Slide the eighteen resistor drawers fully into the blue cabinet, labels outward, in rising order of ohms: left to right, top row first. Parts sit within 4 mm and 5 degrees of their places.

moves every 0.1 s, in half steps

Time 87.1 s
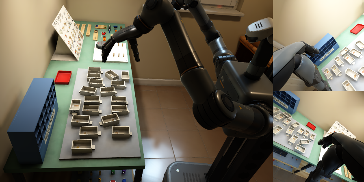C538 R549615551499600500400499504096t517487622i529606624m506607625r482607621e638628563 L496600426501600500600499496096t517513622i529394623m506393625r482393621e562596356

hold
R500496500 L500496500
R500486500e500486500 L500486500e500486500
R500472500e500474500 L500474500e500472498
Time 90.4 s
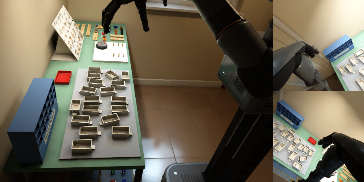C538 R531576535499600500401499489096t517487622i529606624m506607625r482607621e614590560 L498561403501600500599499511096t517513622i529394623m506393625r482393621e577558342

B503500573
R500500498 B503500577
B503500579
L502500498 B503500578
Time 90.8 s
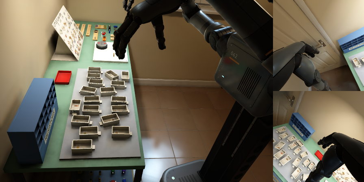C538 R508576502499600499406499465096t517487622i529606624m506607625r482607621e586589549 L509561366501600500593499536096t517513622i529394623m506393625r482393621e598558329

L502500498 B503500576
B503500571
B503500565
B502500556
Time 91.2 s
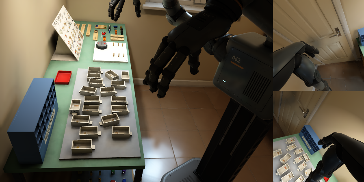C538 R497576474499600500415499447096t517487622i529606623m506607625r482607621e561589533 L524561340500600501585499553096t517513622i529394623m506393625r482393621e621558320

R500500504 B502500548
L500500504 B502500537
R502498504 B501500525
L498500504 B500500513
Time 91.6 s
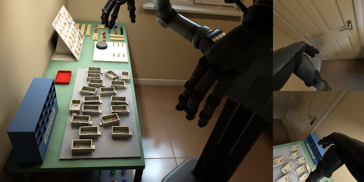C538 R492576452499600500423499436096t517487622i529606623m506607625r482607621e550589522 L538561324500600501576499565096t517513622i529394623m506393625r482393621e634558318

R500500506 L498498506
hold
hold
L500500498
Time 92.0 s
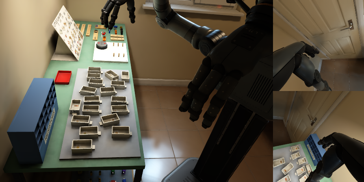C538 R492576452499600499424499435096t517487622i529606623m506607625r482607621e549590521 L538561324500600500576499565096t517513622i529394623m506393625r482393621e634558318

hold
hold
hold
hold
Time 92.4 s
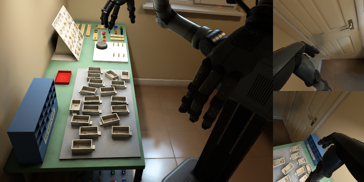C538 R492576452499600499424499435096t517487622i529606623m506607625r482607621e549590522 L538561324500600500576499565096t517513622i529394623m506393625r482393621e634558318

hold
Rr501492501
Rr503463497
Rr505437472
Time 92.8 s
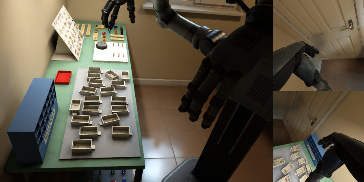C538 R492576452499600499424499435096t517487622i529606623m506607625r483595622e549590522 L538561324500600500576499565096t517513622i529394623m506393625r482393621e634558318

Rr504445451
Rr502470454
Rr500493474
hold
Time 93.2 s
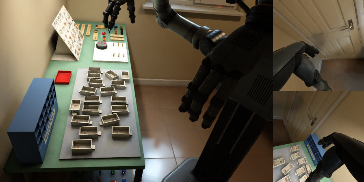C538 R492576452499600499424499435096t517487622i529606623m506607625r487540575e549590522 L538561324500600500576499565096t517513622i529394623m506393625r482393621e634558318

Rr500500494
R502514502t500505502i499495501m500494500
R504538508496498498500t500511502i499489501m500489500
R506568514494498498500t500511502i499489501m500488500
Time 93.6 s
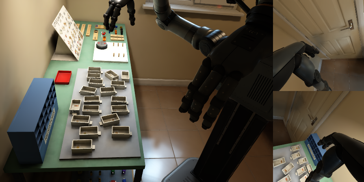C538 R492580453500600498424499435093t517492623i528600625m506602625r487540567e550593522 L538561324500600500576499565096t517513622i529394623m506393625r482393621e634558318

R506590520492498496500t500510500i499488500m500488500
R508602522492498496500t500510500i499488500m500488500
R508606520490500496500t500510500i499489500m500488500e556584517
R510606520490502496500t500512500i499489500m500488500e564576515
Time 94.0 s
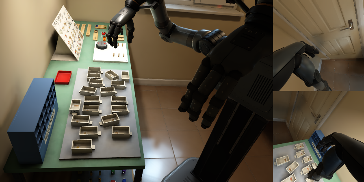C538 R494598456502600493425497434068t517503624i527587625m506588625r487540567e559612526 L538561324500600500576499565096t517513622i529394623m506393625r482393621e634558318

R512608520492504496500t500511500i499488500m500488500
R510606520492508496500t500510500i499488500m500488500
R510606520490510496500t500509500i499488500m500488500
R510606522490512496500t500509500i499494500m500489500
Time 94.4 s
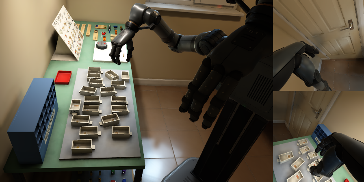C538 R496625461504599485421494439038t517517624i526571625m506572625r487540567e575627527 L538561324500600500576499565096t517513622i529394623m506393625r482393621e634558318

R510606522490516496500t500510500i499494500m500495500
R510608520490520498500t500500499i500498500m500499500
R510606520492524498500t500508498i499492498m500495498r500500498
R510606520492526498500t500502500i500499500m500498500r500501500
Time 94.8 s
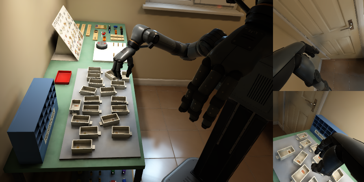C538 R498648466504597477413492452026t517523623i525565625m506566624r487540567e593637525 L538561324500600500576499565096t517513622i529394623m506393625r482393621e634558318

R510608520490530498500t500504500m500499500
R510608522490532500500t500502501i500502501r500500501
R510608522490534500500t501508498i500496499m500496499r500500499
R512600526490534500500t500501500i500500499m500501500r500499500
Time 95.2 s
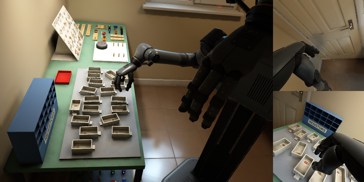C538 R501672470498595469404490474019t517529623i525564625m506564624r487540567e609645517 L538561324500600500576499565096t517513622i529394623m506393625r482393621e634558318

R519592534492534500500i500501500m500501500
R521570538494528502500t499497501
R519544536496518502500
R514522528
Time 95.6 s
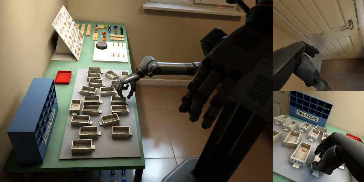C538 R505688478491593466401488494020t517528623i525565625m506565624r487540567e622648508 L538561324500600500576499565096t517513622i529394623m506393625r482393621e634558318

R506508514500502500500
hold
hold
hold
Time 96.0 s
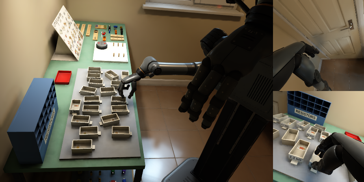C538 R505689480491593466401488495021t517528623i525565625m506565624r487540567e623648507 L538561324500600500576499565096t517513622i529394623m506393625r482393621e634558318

R502520500t500505500i500495500m500495500
R502540500502500500500
R502542502t500505500i499495500
R500530500t500504500i499494500m500495500
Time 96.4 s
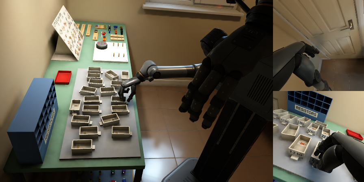C538 R506696480491594466401488495011t517533624i525560625m506561624r487540567e623649506 L538561324500600500576499565096t517513622i529394623m506393625r482393621e634558318

R500516500t500504500m500495500
Rt500504500i499494500m500495500
R500500500t500504500i499494500m500495500
R500496500t500504500m500495500
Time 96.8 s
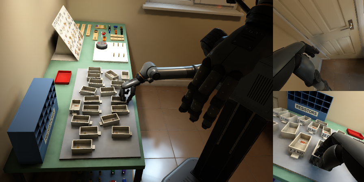C538 R506697480491594467401488495001t517537624i524555626m506554625r487540567e623649506 L538561324500600500576499565096t517513622i529394623m506393625r482393621e634558318

R498476496t500501500i500498499m500500499
R494450490t502514495i499492497m500495497r500501498
R488430478500498500500t504527487i499486493m500490493r500500497
R479424464t505535481i498481491m500484491
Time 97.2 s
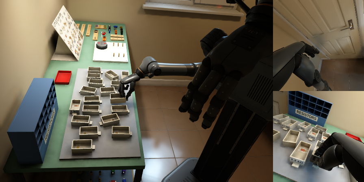C538 R504686476491594466401488494000t517540623i524553625m506553624r487540565e622649507 L538561324500600500576499565096t517513622i529394623m506393625r482393621e634558318

R465440441500500502500t505533482i498481490r500500497
R455466421500500502500i498480490m500484491r500500497
R448476411r500500497
R446478411500498502500r500500497
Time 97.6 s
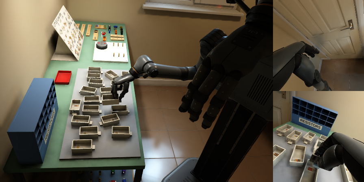C538 R495678462490594466401487494000t516540623i524553625m506553624r487540562e609656503 L538561324500600500576500565096t517513622i529394623m506393625r482393621e634558318

R449476413
R448476411500500504500r500501497
R449476413500500504500
R448476411
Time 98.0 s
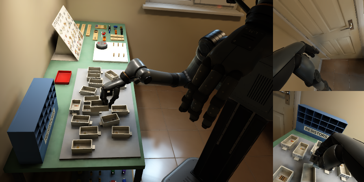C538 R482673440488593466401485493000t516540623i524553625m506553624r487541558e591662494 L538561324500600500576500565096t517513622i529394623m506393625r482393621e634558318

R450478411498498502500r500501498
R448478411
R448478411500500504500
R450476411
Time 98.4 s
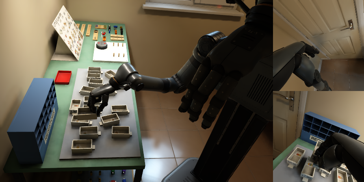C538 R471668420488593466402484492000t516540623i524553625m506553624r487542556e575663482 L538561324500600500576500565096t517513622i529394623m506393625r482393621e634558318

R450476411
R448476411498498504500
R449478413
R449478413
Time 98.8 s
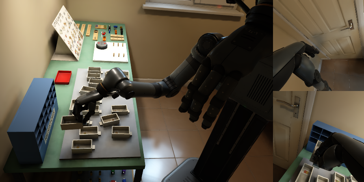C538 R459663401487593465402483492000t516540623i524553625m506553624r487542556e560660468 L538561324500600500576500565096t517513622i529394623m506393625r482393621e634558318

R449478419500500502500
R449480429
R455488455
R464496481498500502500
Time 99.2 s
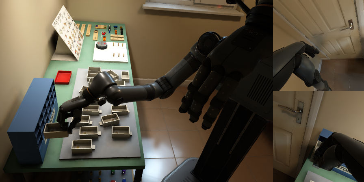C538 R449660388486593465402482491000t516540623i524553625m506553624r487542556e549653456 L538561324500600500576499565096t517513622i529394623m506393625r482393621e634558318

R480500496
hold
R500498502500500502500
hold
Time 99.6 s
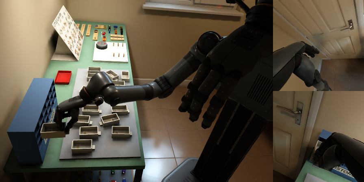C538 R447660388485593465402481491000t516540623i524553625m506553624r487542556e548651455 L538561324500600500576499565096t517513622i529394623m506393625r482393621e634558318

R500500500500500502500
R498498498504504506500
R496496496508510510500
R492498496
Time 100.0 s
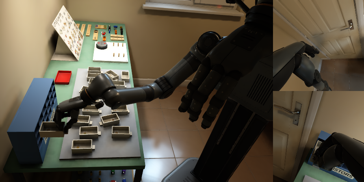C538 R446660387480593469403477495000t516540623i524553625m506553624r487542556e548652454 L538561324500600500576499565096t517513622i529394623m506393625r482393621e634558318

R490500498
R486500500
R484500500
R482500500
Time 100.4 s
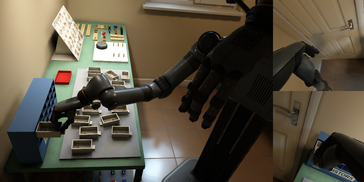C538 R443660387480593469403477495000t516540623i524553625m506553624r487542556e546650453 L538561324500600500576499565096t517513622i529394623m506393625r482393621e634558318

R482498498
R478498498
R474498496500500502500
R474500496500500510500
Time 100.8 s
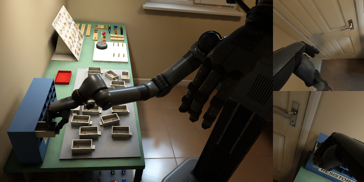C538 R439660387479593469403477495000t516540623i524553625m506553624r487542556e544647451 L538561324500600500576499565096t517513622i529394623m506393625r482393621e634558318

R476502498498500518500
R486500500498500514500t506532483i498479490m500485492r500501500
hold
hold
hold
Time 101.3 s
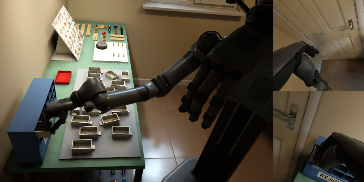C538 R435660386472591469405469494000t517540623i524554625m506553624r486543556e544648452 L538561324500600500576499565096t517513622i529394623m506393625r482393621e634558318

R502496500506504514500t503517493i499489495m500492496
R502494502513508530500t499500500i500499500m500499500
R504488500515510536500t500499500i500501500m500501500
R506478500515510534500t500499500i500501500m500501499
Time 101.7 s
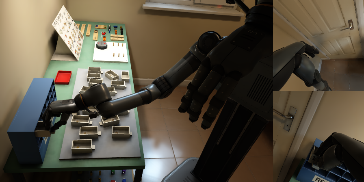C538 R435658387456587477412453496001t516538623i524556626m506555625r486543556e547650452 L538561324500600500576499565096t517513622i529394623m506393625r482393621e634558318

R510476500515510534500t500499499i500501499m500502499
R518480500515510536500t500499499i500502499m500502499
R532494501515508536500t500494500i501508500m500507500r500499504
R542508503515508532500r500499505e526522528
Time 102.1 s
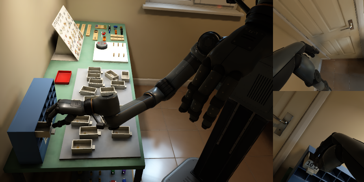C538 R438654387433574490426433494006t516536622i524558625m506558624r486543557e552654454 L538561324500600500576499565096t517513622i529394623m506393625r482393621e634558318

R544530505508506520500t500495501r500499505
R542550505i500502500r500499505
R526558504r500499505
R504554502r500499504
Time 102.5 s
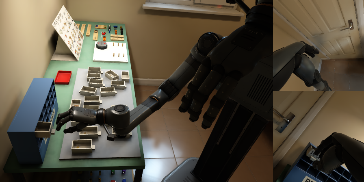C538 R446663388427568494432427494016t516531623i525563625m506563624r487541564e557658458 L538561324500600500576499565096t517513622i529394623m506393625r482393621e634558318

R472534498
R448512497r500500501
R438500495r500500501
R442498495
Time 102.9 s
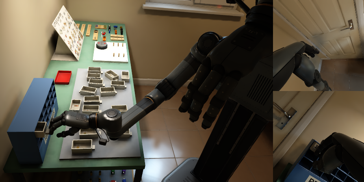C538 R437667387427568494432427494016t516531623i525563625m506563624r487540566e552654455 L538561324500600500576499565096t517513622i529394623m506393625r482393621e634558318

R458496497
R476498498
R490498500
R496498500i500501500
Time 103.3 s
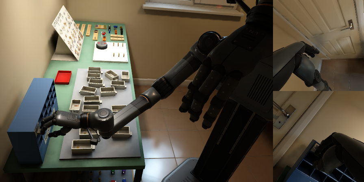C538 R431667387427568494432427494015t516531623i525562624m506562624r487540567e547651452 L539561324500600500576500565096t517513622i529394623m506393625r482393621e634558318

Rm500502501
Ri500502500
R502502502t500498500i500505501m500505502
R524502506i501506501m500506502
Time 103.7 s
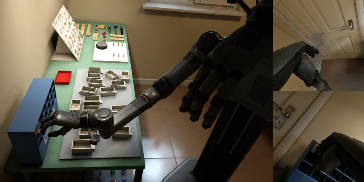C538 R431667387427568494432427494015t516530623i525562624m506562624r487540567e547651452 L538561324500600500576499565096t517513622i529394623m506393625r482393621e634558318

R548504513502498496500m500506502
R563508539504498488500i500501500m500501500
R561512567508498480500i500499500
R547518587508498478500m500498499e545526567
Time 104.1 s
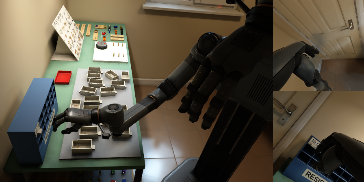C538 R443669395433574495426433490021t516529623i525566625m506566625r487540567e557658461 L538561324500600501576499565096t517513622i529394623m506393625r482393621e634558318

R534522599508498478500e533514577
R528524606510498476500e527506580
R528524604510498476500e525498578
R528522604510498476500e523492580
